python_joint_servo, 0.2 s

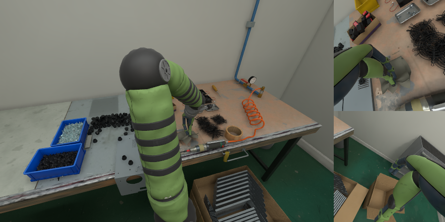R joints -77 27 -47 88 -20 53 40, 561 43 1075, 0 0 -100, 100 0 0, 118, tips 15 -28 141, 23 110 144, 6 110 144. L joints 18 -8 -32 126 -54 40 81, 273 619 815, 2 -26 -97, 8 -96 26, 0, tips 14 -31 146, 23 -44 144, 6 -44 144. Torso joints 285. Camera -6 85 1413, 21 77 -60, 96 -27 0
right.servo_j([-1.343, 0.478, -0.814, 1.534, -0.354, 0.926, 0.700])
right.gripper.move(0.118)
right.move_thumb(0.015, -0.028, 0.141)
right.move_index(0.023, 0.110, 0.144)
right.move_middle(0.006, 0.110, 0.144)
left.servo_j([0.307, -0.148, -0.563, 2.207, -0.936, 0.690, 1.413])
left.gripper.move(0.000)
left.move_thumb(0.014, -0.031, 0.146)
left.move_index(0.023, -0.044, 0.144)
left.move_middle(0.006, -0.044, 0.144)
torso.move(0.285)

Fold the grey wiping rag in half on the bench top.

left.servo_j([0.289, -0.060, -0.703, 2.047, -0.556, 0.720, 1.005])
left.move_thumb(0.015, -0.041, 0.146)
left.move_index(0.022, -0.039, 0.141)
left.move_middle(0.006, -0.041, 0.142)
